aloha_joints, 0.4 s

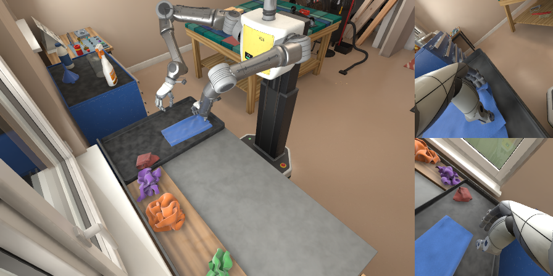R joints 92 64 -125 124 24 -50 114, 605 -228 184, 0 0 -100, 100 0 0, 30, tips 15 28 134, 25 74 135, 7 74 135, -11 74 132. L joints 92 6 -131 89 -35 -9 134, 400 -182 31, 1 0 -100, 1 100 0, 73, tips 11 -6 134, 25 -95 135, 7 -95 135, -11 -96 131. Torso joints 796. Base. Camera 1026 860 1061, -37 -59 -72, -81 59 -7
[1.611, 0.101, -2.290, 1.557, -0.619, -0.152, 2.330, 0.70, 0.011, -0.006, 0.134, 0.025, -0.095, 0.135, 0.007, -0.095, 0.135, -0.011, -0.096, 0.131, 1.599, 1.122, -2.177, 2.162, 0.411, -0.872, 1.996, 0.29, 0.015, 0.028, 0.134, 0.025, 0.074, 0.135, 0.007, 0.074, 0.135, -0.011, 0.074, 0.132, 0.796, 0.000, 0.000, 0.000]

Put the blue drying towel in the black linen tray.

[1.601, 0.100, -2.291, 1.549, -0.621, -0.150, 2.325, 0.70, 0.012, -0.007, 0.134, 0.025, -0.095, 0.135, 0.007, -0.095, 0.135, -0.011, -0.096, 0.131, 1.599, 1.122, -2.177, 2.162, 0.411, -0.872, 1.996, 0.30, 0.014, 0.027, 0.134, 0.025, 0.074, 0.135, 0.007, 0.075, 0.135, -0.011, 0.074, 0.132, 0.796, 0.000, 0.000, 0.000]
